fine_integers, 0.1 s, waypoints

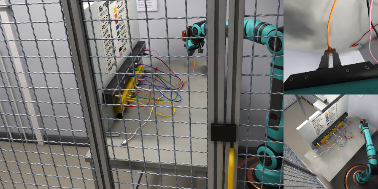R 681 -282 121, 49 -24 -84, 46 89 2, 13. Camera -253 1452 901, 54 -70 -47, -82 -57 -9
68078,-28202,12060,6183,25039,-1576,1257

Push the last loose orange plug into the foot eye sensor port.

63026,-23426,11349,4627,25445,-1199,2
